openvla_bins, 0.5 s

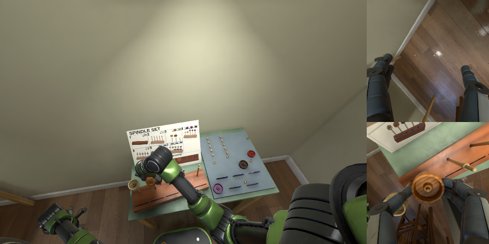R -156 276 703, 0 66 75, 99 11 -10, 53, tips 0 -36 145, 12 35 146, -12 34 146. L -595 549 815, -33 41 85, 67 74 -9, 126, tips 0 75 145, 12 -74 147, -12 -74 147. Base. Head -9 49. Camera 1716, 0 -66 -75

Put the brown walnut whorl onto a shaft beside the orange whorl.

128 128 128 128 128 128 136 128 117 129 128 138 129 128 139 129 128 128 128 128 128 128 255 128 128 128 128 128 128 128 128 128 128 128 128 128 128
